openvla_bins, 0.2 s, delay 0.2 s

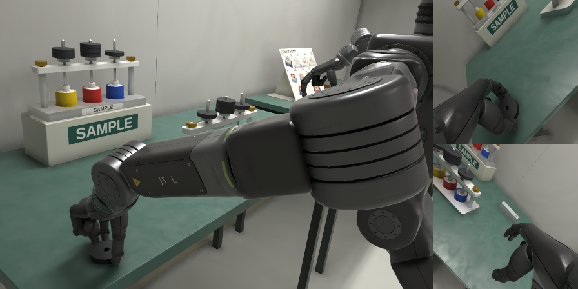R 352 -172 1244, -10 93 35, -91 -23 36, 75, tips 15 2 124, 24 92 125, 6 92 125, -10 40 66, -21 39 60. L -194 182 634, -10 93 35, 62 33 -71, 48, tips 15 -14 125, 24 -76 125, 6 -78 125, -10 -40 61, -21 -39 55. Base. Camera 1272, 9 -93 -35

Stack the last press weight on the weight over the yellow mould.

128 128 128 128 128 128 201 128 128 128 128 128 128 128 128 128 128 128 128 128 128 128 128 126 127 128 128 128 89 128 128 128 128 128 128 128 128 128 128 127 127 128 127 127 128 128 128
